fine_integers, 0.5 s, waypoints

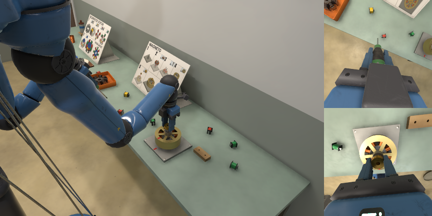R 557 -152 116, 0 0 -100, -13 -99 0, 34. L 447 241 241, 52 0 -85, 1 -100 0, 30. Base. Camera -109 -683 836, 62 53 -59, 65 -76 1
55747,-15227,11607,31332,-2078,13,3351,44721,24135,24136,-30237,-147,-8470,2979,0,0,0

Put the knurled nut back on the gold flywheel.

55666,-15295,10539,31334,-2077,23,0,44692,24121,24173,-30231,-147,-8492,38,-11,12,0
